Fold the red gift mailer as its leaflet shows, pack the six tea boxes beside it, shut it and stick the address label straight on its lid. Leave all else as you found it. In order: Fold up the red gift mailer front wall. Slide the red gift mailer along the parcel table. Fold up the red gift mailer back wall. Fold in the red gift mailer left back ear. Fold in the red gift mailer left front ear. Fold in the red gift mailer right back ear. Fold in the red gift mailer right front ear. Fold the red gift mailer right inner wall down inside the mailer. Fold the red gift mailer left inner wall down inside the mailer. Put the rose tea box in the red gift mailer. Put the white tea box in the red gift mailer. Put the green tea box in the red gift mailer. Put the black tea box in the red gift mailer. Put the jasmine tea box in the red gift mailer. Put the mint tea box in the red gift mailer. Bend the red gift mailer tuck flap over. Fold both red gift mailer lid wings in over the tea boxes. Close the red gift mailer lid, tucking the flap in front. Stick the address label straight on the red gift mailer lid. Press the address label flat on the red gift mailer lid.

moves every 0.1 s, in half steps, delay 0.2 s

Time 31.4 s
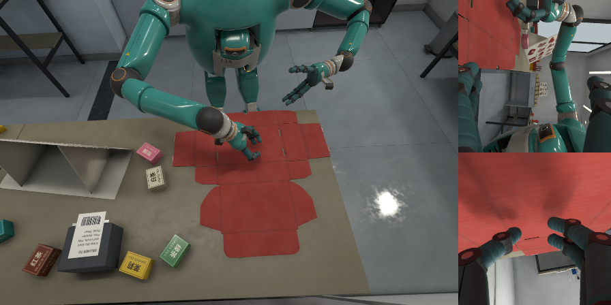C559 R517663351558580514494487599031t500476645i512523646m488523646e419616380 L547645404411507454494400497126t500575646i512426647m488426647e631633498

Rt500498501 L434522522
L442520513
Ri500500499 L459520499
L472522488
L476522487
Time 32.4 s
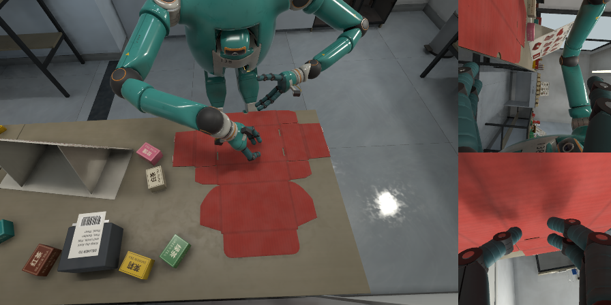C559 R517663351558580514494487599031t500476646i512523646m488523647e419616380 L524655407411506454494400497126t500575646i512426647m488426647e629642485

R499506502 L501502496
R498512501 L501504490
R498516501502500501500 L499506487
R499516502 L499504489
R499516504 L500502492
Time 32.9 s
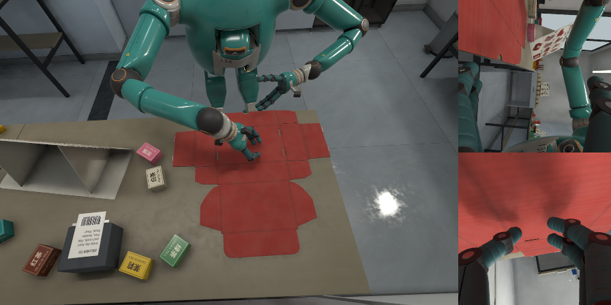C559 R517664351558580514494487599031t500476646i512523646m488523647e418617380 L524656405411507454494400497126t500575646i512426647m488426647e629642484

R497514503 L502500494
L501498496
L501498496
L501496496
R500506500502502501500 L501492498
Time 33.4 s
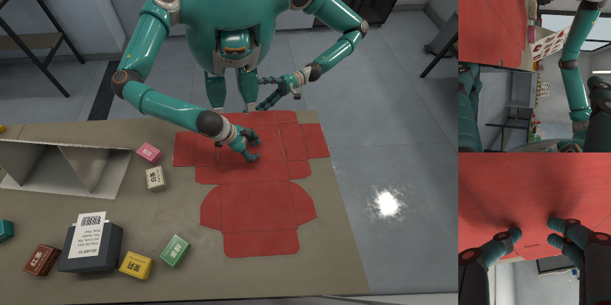C559 R517667352558580514494487599030t500476645i512523646m488523647e418618381 L524656403411507454494400497126t500575646i512426647m488426647e628643483

L500488500
L500488500
L499486498i500501500
L499486496
L500488492i500503501
